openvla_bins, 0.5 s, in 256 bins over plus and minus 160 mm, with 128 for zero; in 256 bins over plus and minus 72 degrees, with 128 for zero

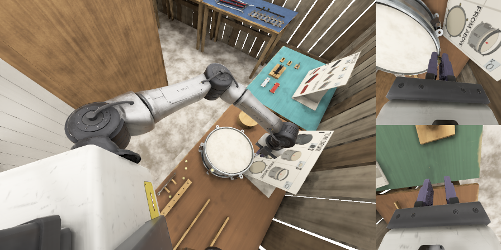R -254 565 543, -17 69 70, -73 -57 38, 27. L 358 132 619, -1 55 83, 67 63 -40, 9. Base. Head 70 64. Camera 868, 0 -44 -90

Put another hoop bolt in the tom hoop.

128 128 128 128 128 128 73 141 132 149 140 101 77 0 128 128 128 128 128
